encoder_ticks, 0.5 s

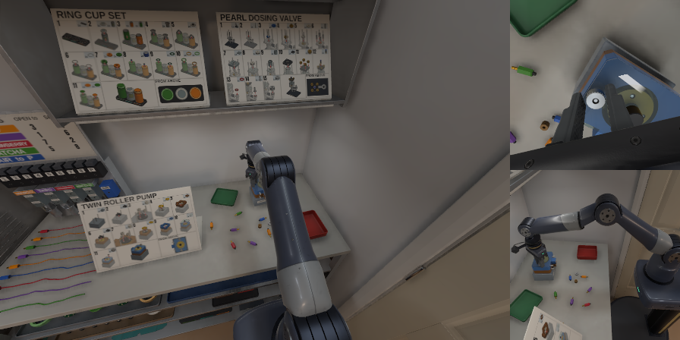R joints 0 67 36 0 78 -53, 704 -2 134, -1 0 -100, 80 -60 0, 27. Torso joints 586. Base. Camera 26 136 774, 77 -16 -62, -20 -98 0
2050,2808,2457,2046,2932,1440,27,586,0,0,2048

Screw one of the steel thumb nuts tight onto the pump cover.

2051,2810,2454,2047,2935,676,27,586,0,0,2048
